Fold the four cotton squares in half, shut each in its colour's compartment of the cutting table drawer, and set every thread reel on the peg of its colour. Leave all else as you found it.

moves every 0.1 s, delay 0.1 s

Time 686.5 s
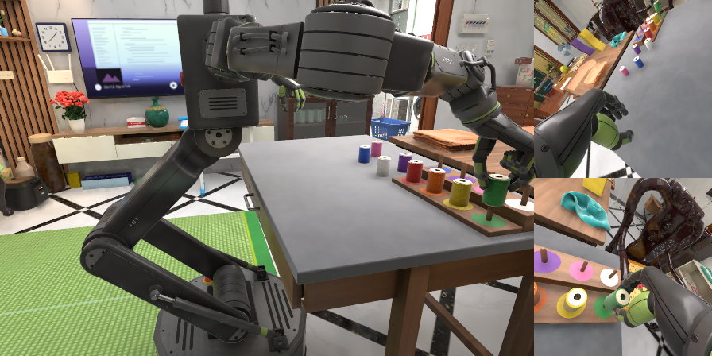C520 R605556380504600503598497480027t515528624i524570626m506568625r490543556l478542551e519501336 L525541560508600496415509551030t515475624i521431626m504431625r488431622l472428609e428495585

R500509500
R500509500
R500509500
R500509500
R500509500
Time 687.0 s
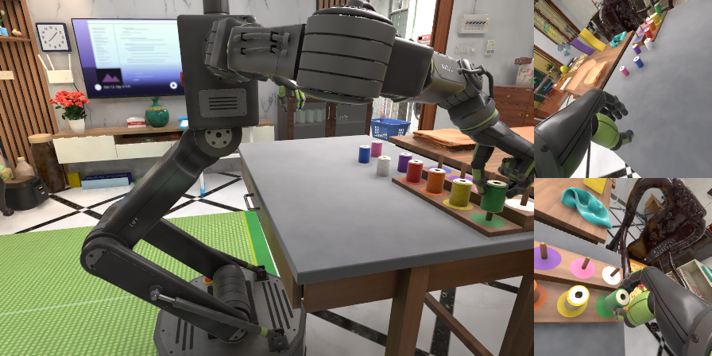C520 R605559380504600503598497479027t515528624i524570626m506568625r490543556l478542551e519502336 L525541560508600496415509551030t515475624i521431626m504431625r488431622l472428609e428495585

R500510500
R500510501
R500509501
R500508500
R501508499
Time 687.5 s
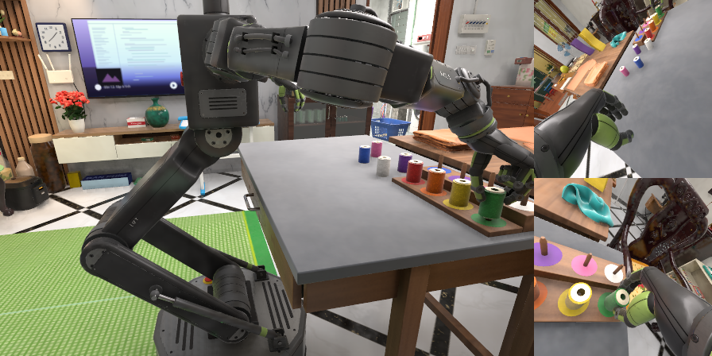C520 R605563380504600503598497479027t515528624i524570626m506568625r490543556l478542551e520503336 L525541560508600496415509551030t515475624i521431626m504431625r488431622l472428609e428495585

R501508499
R501507500
R500506500
R500507500
hold
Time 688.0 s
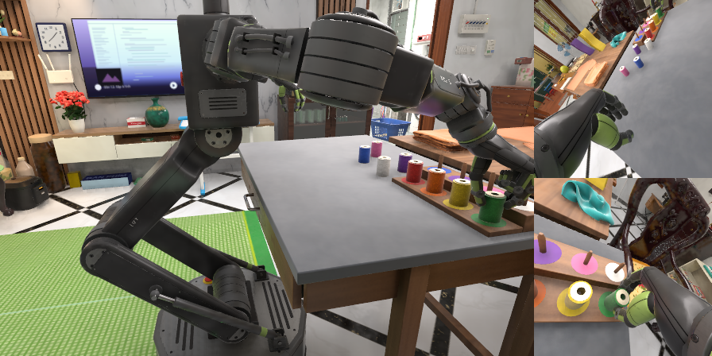C520 R606565380504600503598497480027t515528624i524570626m506568625r490543556l478542551e520504337 L525541560508600496415509551030t515475624i521431626m504431625r488431622l472428609e428495585

hold
R500501500 L500501500
hold
hold
hold
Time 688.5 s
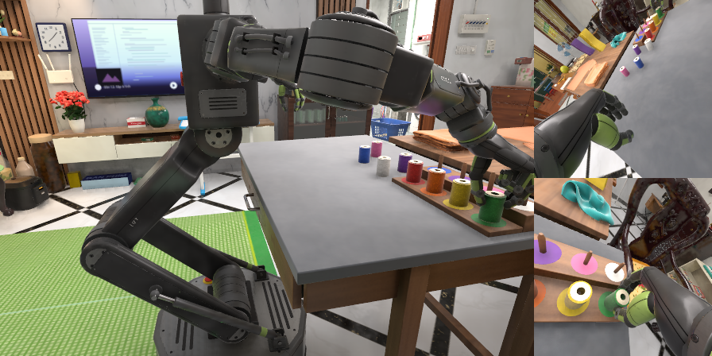C520 R606564380504600503598497480027t515528624i524570626m506568625r490543556l478542551e520503336 L525540560508600496415509551030t515475624i521431626m504431625r488431622l472428609e428495585

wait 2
Rt501507498i499494498m500497499
Rt499500500i500499500m500499500
Rt500498500i500502500m500502500
hold
Rt500499500i500502500m500503500
Rt500497500i500504500m500504500
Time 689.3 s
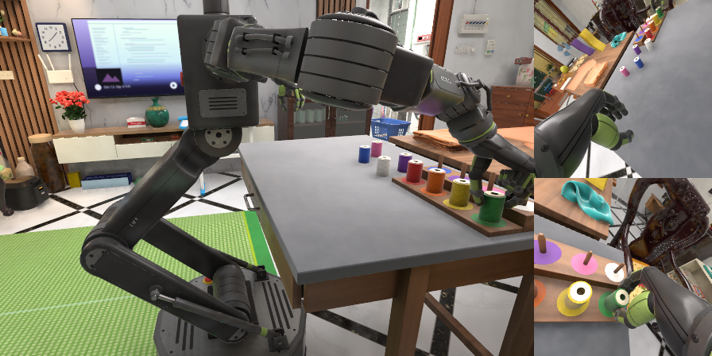C520 R606564380504600503598497480032t515525624i524573626m506570625r490543556l478542551e520503336 L525540560508600496415509551030t515475624i521431626m504431625r488431622l472428609e428495585

Rt500495500m500504500r500498503l501498502
Rt500495500i500502499m500503500r500499503l500499503
Rr500498506l501498505
Ri500499500r500499504l500499503
Rt500496500i500502500m500503500
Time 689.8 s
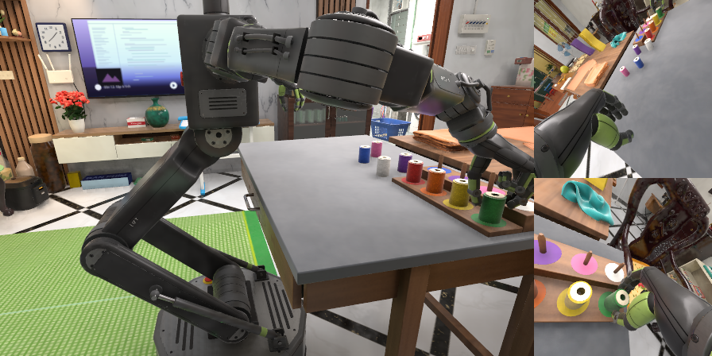C520 R606564380504600503598497480040t515520624i524575625m506574625r490541561l478540556e520503336 L525540560508600496415509551030t515475624i521431626m504431625r488431622l472428609e428495585

Rr500500502l500500502
Rr500500502
Rr500500502
Rr500500502l500500502
Rr500500502
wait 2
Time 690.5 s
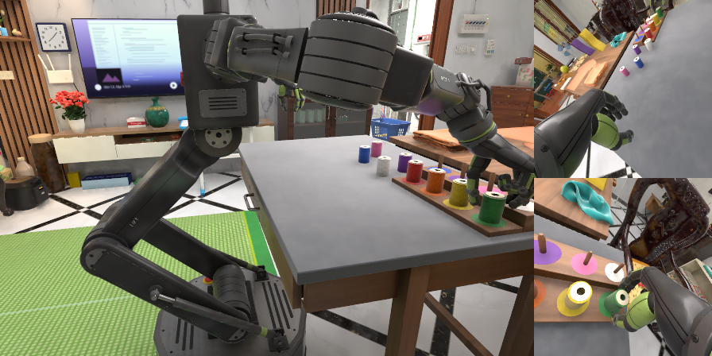C520 R606564380504600503598497480046t515516624i524577625m506577625r490541565l478540559e520503336 L525540560508600496415509551030t515475624i521431626m504431625r488431622l472428609e428495585

R500498500l501499501
R500492500
R500487499
R499484501
R499479510500499500500
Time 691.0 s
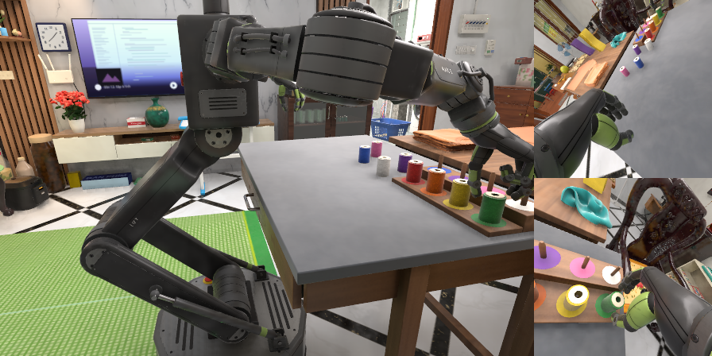C520 R605557380504600503598497480046t515516624i524577625m506577625r490541566l479539560e519502336 L525540560508600496415509551030t515475624i521431626m504431625r488431622l472428609e428495585

R500478522500498500500m500501500
R500486537499496501500
R500494548499494501500t500499500i500501500 L501504500
R499500550499492500500m500501500
R499502549499491500500t500498500i500502500m500501500e526502519
